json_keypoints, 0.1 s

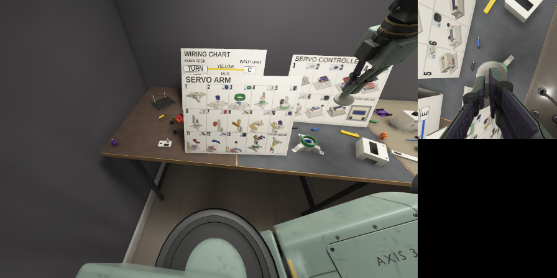R 672 -377 270, 20 -17 -97, -96 -23 -16, 5. Base. Camera 234 8 482, 66 7 -75, 10 -99 0
{"arm": {"points": [648.7, -356.9, 386.0, 684.5, -373.9, 272.0, 660.4, -379.6, 268.1]}, "base": [0.0, 0.0, 0.000]}

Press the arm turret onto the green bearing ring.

{"arm": {"points": [664.0, -369.0, 328.9, 681.2, -373.7, 209.8, 661.3, -376.0, 208.7]}, "base": [0.0, -0.1, 0.000]}
